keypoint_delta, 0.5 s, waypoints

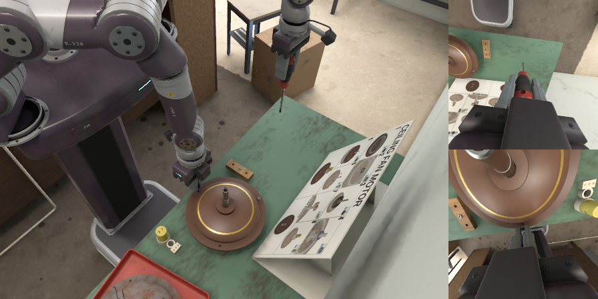R -80 795 480, -1 100 0, -62 0 -79, 7. L 161 594 708, 0 100 0, 67 0 74, 33. Base. Camera 865, 0 80 60, 100 0 0

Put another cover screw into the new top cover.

R500506499496500495505500507 L500500500493500492506499507 B500500500
